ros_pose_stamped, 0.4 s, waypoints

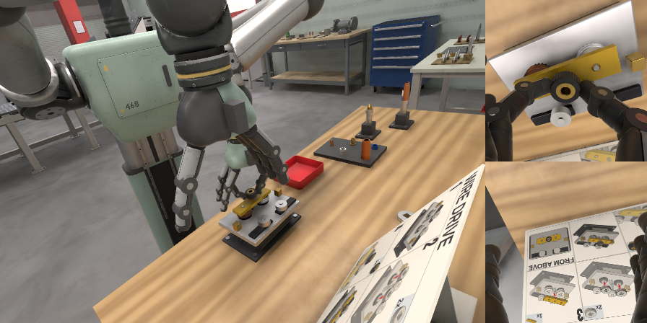R 627 -69 296, 0 0 -100, 0 100 0, 126, tips 0 -75 145, 23 74 147, 0 74 147, -23 74 147. L 423 87 117, 0 0 -100, 29 96 0, 22, tips 0 20 144, 23 -79 144, 0 -19 146, -23 -80 145. Base. Camera 897 -206 497, -76 46 -46, 58 79 -17
right_pose: {position: {x: 0.6272, y: -0.0687, z: 0.2964}, orientation: {x: 0.000, y: -1.000, z: 0.001, w: 0.001}}
right_gripper: {position: 0.1261}
right_thumb: {thumb_x: 0.0000, thumb_y: -0.0753, thumb_z: 0.1451}
right_index: {index_x: 0.0230, index_y: 0.0736, index_z: 0.1467}
right_middle: {middle_x: 0.0000, middle_y: 0.0736, middle_z: 0.1467}
right_ring: {ring_x: -0.0230, ring_y: 0.0736, ring_z: 0.1467}
left_pose: {position: {x: 0.4228, y: 0.0874, z: 0.1170}, orientation: {x: -0.145, y: -0.989, z: 0.002, w: 0.002}}
left_gripper: {position: 0.0218}
left_thumb: {thumb_x: 0.0000, thumb_y: 0.0201, thumb_z: 0.1443}
left_index: {index_x: 0.0230, index_y: -0.0786, index_z: 0.1445}
left_middle: {middle_x: 0.0000, middle_y: -0.0194, middle_z: 0.1459}
left_ring: {ring_x: -0.0230, ring_y: -0.0795, ring_z: 0.1448}
base: {forward: 0.0000, left: 0.0000, turn_left: 0.000}

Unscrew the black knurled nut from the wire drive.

right_pose: {position: {x: 0.6267, y: -0.0696, z: 0.2964}, orientation: {x: 0.000, y: -1.000, z: 0.001, w: 0.001}}
left_pose: {position: {x: 0.4231, y: 0.0871, z: 0.1192}, orientation: {x: 0.276, y: -0.961, z: 0.000, w: 0.002}}
left_gripper: {position: 0.0072}
left_thumb: {thumb_x: 0.0000, thumb_y: -0.0114, thumb_z: 0.1272}
left_index: {index_x: 0.0230, index_y: -0.0782, index_z: 0.1446}
left_middle: {middle_x: 0.0000, middle_y: 0.0245, middle_z: 0.1177}
left_ring: {ring_x: -0.0230, ring_y: -0.0791, ring_z: 0.1450}
